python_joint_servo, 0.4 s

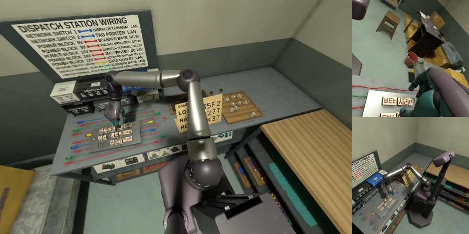R joints 9 67 77 75 -27 82 -91, 441 308 207, 1 2 -100, -85 53 0, 25, tips 15 19 124, 15 74 125, 6 43 74, -10 41 64, -22 40 58. Torso joints 757. Base. Camera 11 132 771, 53 -18 -83, -32 -95 0
arm.servo_j([0.161, 1.169, 1.347, 1.312, -0.474, 1.438, -1.587])
arm.gripper.move(0.025)
arm.move_thumb(0.015, 0.019, 0.124)
arm.move_index(0.015, 0.074, 0.125)
arm.move_middle(0.006, 0.043, 0.074)
arm.move_ring(-0.010, 0.041, 0.064)
arm.move_little(-0.022, 0.040, 0.058)
torso.move(0.757)
base.move(0.000, 0.000, 0.000)

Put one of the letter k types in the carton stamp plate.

arm.servo_j([0.795, 0.897, 1.502, 1.622, -0.287, 1.222, -1.270])
arm.move_thumb(0.015, 0.019, 0.125)
arm.move_index(0.015, 0.075, 0.125)
arm.move_middle(0.006, 0.044, 0.074)
arm.move_ring(-0.010, 0.040, 0.066)
arm.move_little(-0.021, 0.039, 0.060)
